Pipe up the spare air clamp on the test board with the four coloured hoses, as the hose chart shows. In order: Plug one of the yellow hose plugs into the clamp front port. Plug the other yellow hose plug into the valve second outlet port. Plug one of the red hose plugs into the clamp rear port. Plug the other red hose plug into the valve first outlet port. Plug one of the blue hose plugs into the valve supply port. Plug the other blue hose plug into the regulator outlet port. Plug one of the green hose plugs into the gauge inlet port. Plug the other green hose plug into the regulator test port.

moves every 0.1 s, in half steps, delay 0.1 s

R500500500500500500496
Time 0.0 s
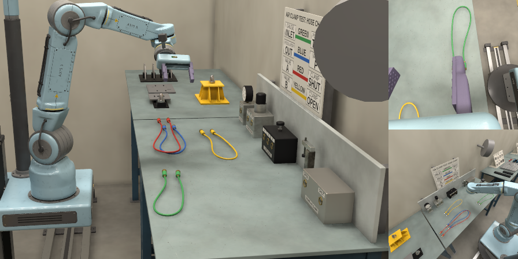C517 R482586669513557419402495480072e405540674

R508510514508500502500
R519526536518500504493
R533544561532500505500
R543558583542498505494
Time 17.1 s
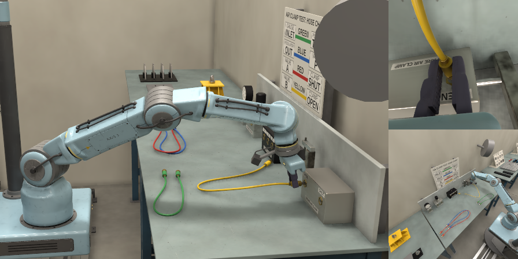C517 R576648614523597504485500599013e482593607

hold
R504500500
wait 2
R508500502
R514500502
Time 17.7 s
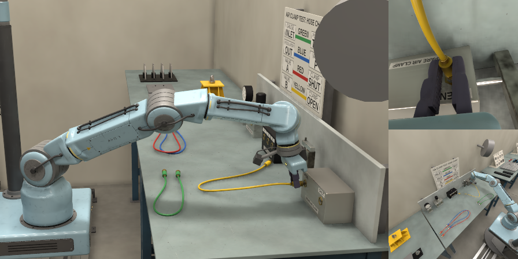C517 R576648614523597504485500599013e483595609

R516500502
R518500502
R522500504
R522500504
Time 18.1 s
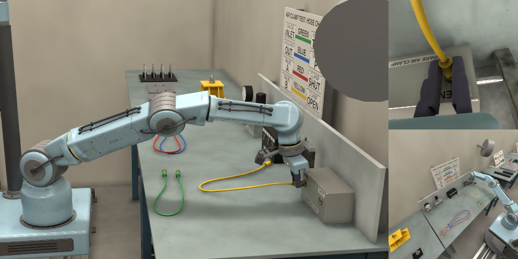C517 R578648615522597504485500599013e485598610

hold
hold
hold
R504500500
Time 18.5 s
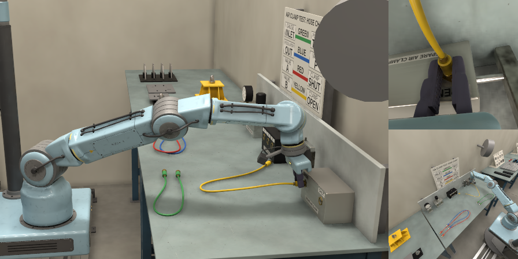C517 R579648615522598504485500599013e487601612

R498500498
hold
hold
hold
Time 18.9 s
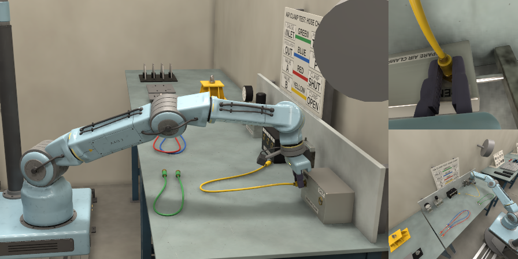C517 R579648615523597504485500599013e485599610

R498500502500500500513
R498500504
hold
hold
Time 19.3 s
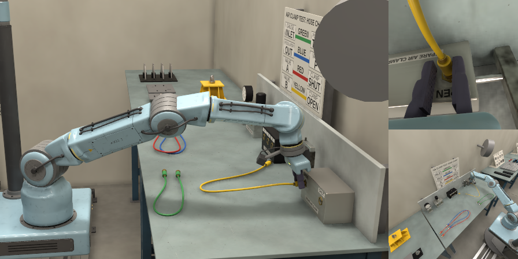C517 R579648615524597503485500599026e485598610

hold
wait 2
R492472500
R482446502500498500500
R472432518500492498500
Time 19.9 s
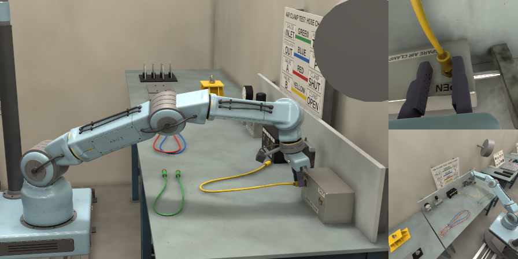C517 R578644615523597504484500599026e485597611

R469440541502482496500
R465460573502470492500
R464482601504460490500e462444499
R464498621506454490500e470460501
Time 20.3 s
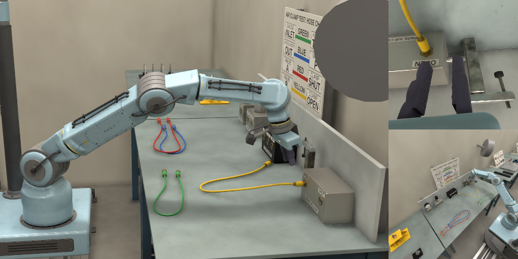C517 R569633631527596511463500593026e475581611

R466504621506454488500e478472506
R464506623508454488500
R464510621508454492500
R466524613508458494500
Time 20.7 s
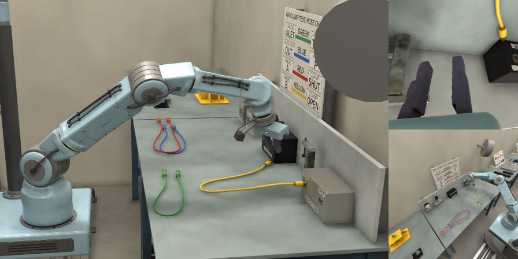C517 R562634654529593524437500577026e472577612

R472536598506466494500
R479540568504476496500
R487536538502486500500
R494522516
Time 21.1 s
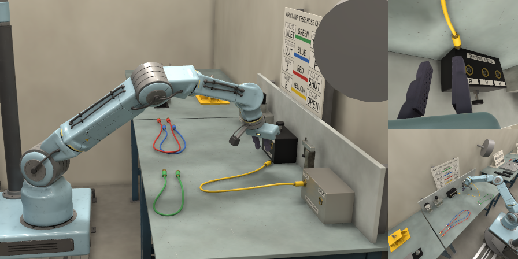C517 R556642673526591533421500561026e474578616

hold
R500500500
hold
R502502504
R512516518502502498500
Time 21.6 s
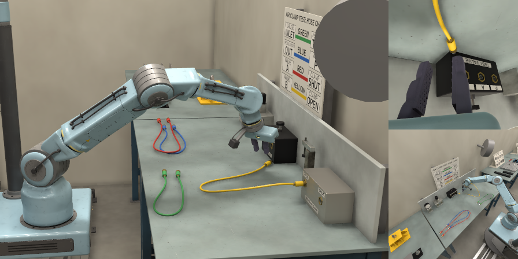C517 R556644674525591534420500560026e475579616

R523534532502504498500
R527544538502504498500
R525544538504504498500
R518540526
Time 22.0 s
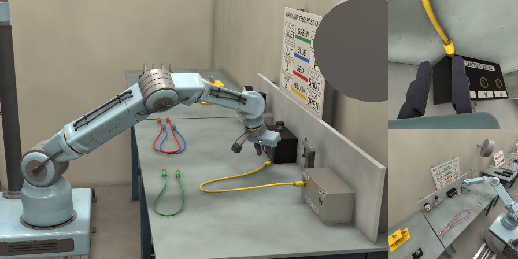C517 R560650680527590534421500561026e479584621

R512532516
R508528510
R506528508
R504514504
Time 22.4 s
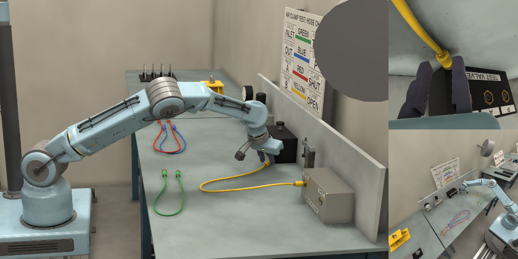C517 R563658684527590535422499562026e483590624

hold
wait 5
R498500502
hold
hold
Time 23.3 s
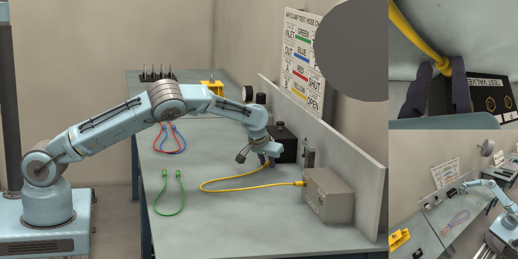C517 R563659685528589535422500562026e483591625

hold
R502500498500500500473
R504500496
hold
hold
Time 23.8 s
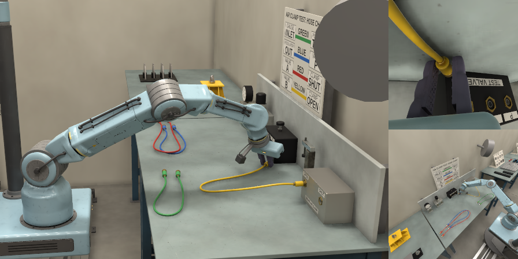C517 R564659685528589535422500562014e483592625

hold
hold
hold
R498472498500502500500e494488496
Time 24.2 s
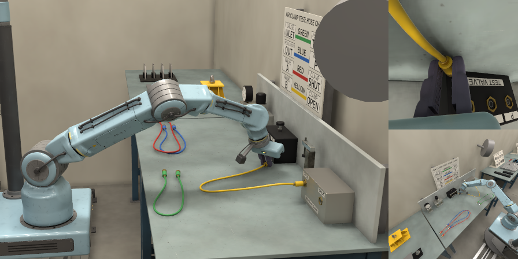C517 R564660685528589535422500562013e483592625

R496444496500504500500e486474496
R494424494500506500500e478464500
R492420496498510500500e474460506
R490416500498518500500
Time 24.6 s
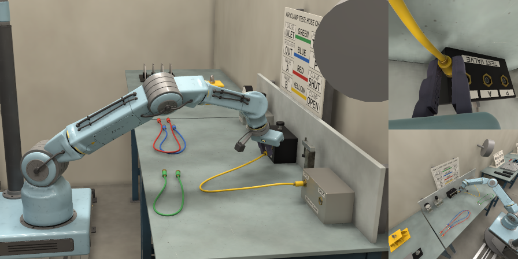C517 R563647684529589534424500565015e480587624

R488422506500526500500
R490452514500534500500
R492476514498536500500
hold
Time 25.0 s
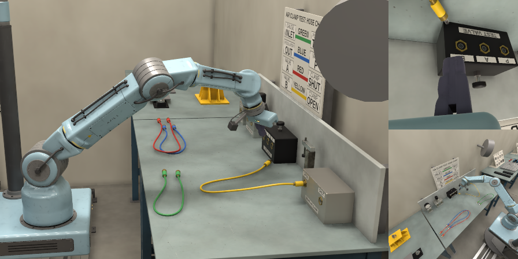C517 R560633686535590527440500580000e474577629

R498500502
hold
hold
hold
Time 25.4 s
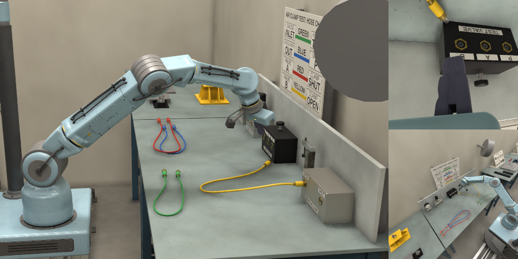C517 R560633686537590524444500583000e472576632

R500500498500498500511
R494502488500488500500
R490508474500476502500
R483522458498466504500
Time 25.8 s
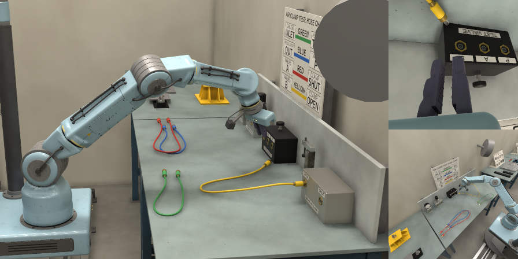C517 R559633684535590526439501579011e472575630

R479538450498462504516
R483544460500472502500
R490542474500486500500
R494526488
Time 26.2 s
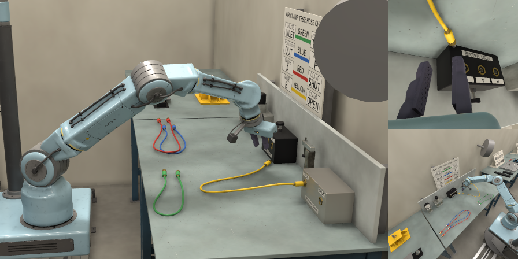C517 R556641675527591532423500564027e473577619

hold
R500500500
hold
R502504502500498500500
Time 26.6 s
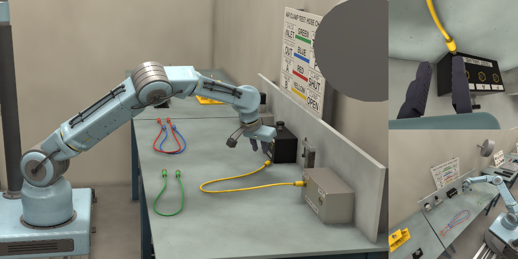C517 R555644675527591533422500563027e474578617

R514518516504496498500
R525532532506496496500
R529542538508496494500
R527544536508496494500
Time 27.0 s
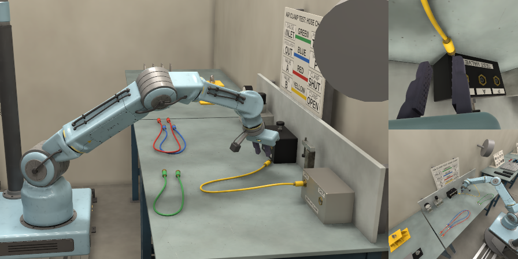C517 R559648679527589536421500561027e477582618

R520540526
R512534516
R508528510
R506526508
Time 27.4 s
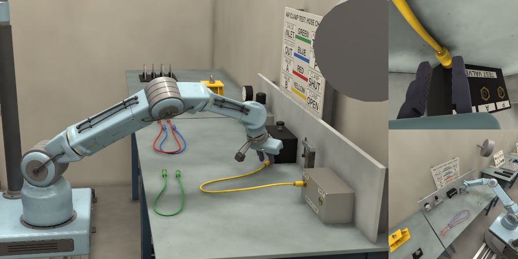C517 R563657684529588539420500560027e482589621

R502514506
hold
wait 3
R502500498
hold
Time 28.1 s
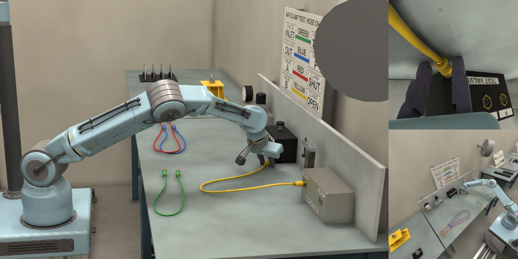C517 R563659685529588539420500560027e483591622

hold
hold
R502500498500500500473
hold
R502500498
